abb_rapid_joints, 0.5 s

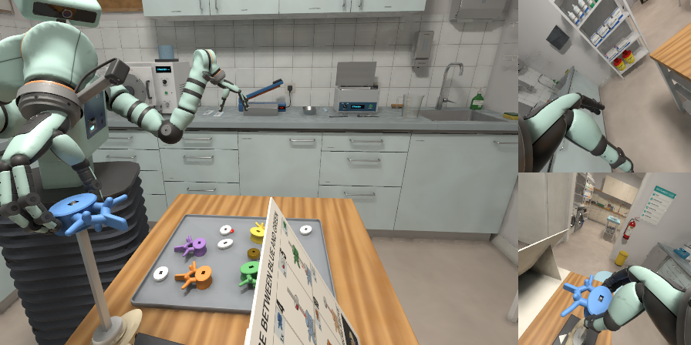R joints -54 85 72 109 103 -130 168, 267 -668 1147, 36 -20 -91, -49 -87 0, 45, tips 13 8 105, 18 65 105, 4 65 105. L joints 65 -15 25 108 42 -159 54, 535 166 1109, 0 0 -100, -100 0 0, 81, tips 13 10 103, 18 -89 104, 3 -90 105. Torso joints 270. Base. Camera 417 -988 1305, 17 91 -37, 98 -19 -1
T_ROB_R: MoveAbsJ [-53.6,85.3,72.5,109.2,103.4,-130.3,167.8], vmax, fine, tool0;
T_ROB_R: g_MoveTo 44.8;
T_ROB_R: Set_thumb [12.8,7.7,104.6];
T_ROB_R: Set_index [17.7,65.2,105.4];
T_ROB_R: Set_middle [3.6,65.0,105.3];
T_ROB_L: MoveAbsJ [65.0,-14.9,25.4,107.8,41.8,-159.4,53.7], vmax, fine, tool0;
T_ROB_L: g_MoveTo 80.6;
T_ROB_L: Set_thumb [12.8,10.3,103.3];
T_ROB_L: Set_index [17.8,-89.0,104.3];
T_ROB_L: Set_middle [3.4,-89.5,105.3];
Set_torso [269.8];
Set_base [0.0,0.0,0.0];

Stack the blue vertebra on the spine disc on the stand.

T_ROB_R: MoveAbsJ [-53.3,84.7,70.6,109.9,101.7,-128.5,167.7], vmax, fine, tool0;
T_ROB_R: g_MoveTo 29.8;
T_ROB_R: Set_thumb [14.8,22.7,103.6];
T_ROB_R: Set_index [17.0,55.5,104.1];
T_ROB_R: Set_middle [3.3,60.0,104.4];
Set_base [0.1,0.1,0.0];
